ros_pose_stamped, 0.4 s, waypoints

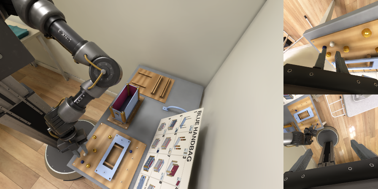R 336 -154 516, 0 0 -100, 0 -100 0, 110. L 372 19 47, 37 -21 -90, 48 88 -1, 26. Camera 676 56 735, -29 50 -82, 85 53 2
right_pose: {position: {x: 0.3363, y: -0.1542, z: 0.5161}, orientation: {x: -1.000, y: 0.001, z: 0.000, w: 0.000}}
right_gripper: {position: 0.1100}
left_pose: {position: {x: 0.3720, y: 0.0187, z: 0.0471}, orientation: {x: 0.239, y: 0.946, z: -0.056, w: 0.211}}
left_gripper: {position: 0.0259}

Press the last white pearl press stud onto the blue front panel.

right_pose: {position: {x: 0.3363, y: -0.1541, z: 0.5161}, orientation: {x: -1.000, y: 0.001, z: 0.000, w: 0.000}}
left_pose: {position: {x: 0.3715, y: 0.0190, z: 0.0165}, orientation: {x: 0.239, y: 0.946, z: -0.056, w: 0.211}}
